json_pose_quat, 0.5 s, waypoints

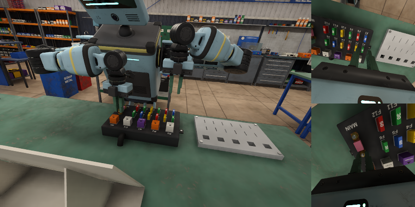R 403 62 72, 0 -1 -100, 16 99 -1, 13. L 360 291 171, 0 0 -100, 0 100 0, 21. Base. Camera 905 290 371, -89 -12 -44, -16 98 6
{"right": {"position": [0.403, 0.062, 0.072], "rotation": [0.001, -0.082, -0.997, 0.003], "gripper": 0.013}, "left": {"position": [0.360, 0.291, 0.171], "rotation": [0.002, -0.001, -1.000, 0.000], "gripper": 0.021}, "base": [0.000, 0.000, 0.000]}

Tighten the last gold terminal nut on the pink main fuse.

{"right": {"position": [0.401, 0.061, 0.072], "rotation": [0.001, -0.239, -0.971, 0.003], "gripper": 0.010}, "left": {"gripper": 0.020}}
